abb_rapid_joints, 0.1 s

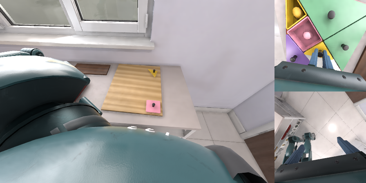R joints 50 91 -20 125 -71 114 -142, 287 -385 310, 0 0 -100, 0 -100 0, 110. L joints 85 124 -106 88 -87 70 -99, 102 684 75, 0 1 -100, 88 47 0, 16. Torso joints 342. Base. Head 40 50. Camera 88 50 525, 49 41 -77, 64 -77 0
T_ROB_R: MoveAbsJ [50.3,91.2,-20.3,125.0,-71.0,113.7,-141.7], vmax, fine, tool0;
T_ROB_R: g_MoveTo 110.0;
T_ROB_L: MoveAbsJ [85.2,124.5,-106.3,88.3,-87.0,69.8,-98.9], vmax, fine, tool0;
T_ROB_L: g_MoveTo 16.2;
Set_torso [341.8];
Set_base [0.0,0.0,0.0];
Set_head [39.9,50.0];

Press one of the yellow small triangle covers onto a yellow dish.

T_ROB_L: MoveAbsJ [85.3,124.2,-106.7,87.9,-86.9,69.4,-99.0], vmax, fine, tool0;
T_ROB_L: g_MoveTo 0.0;
Set_base [-0.1,0.1,0.0];
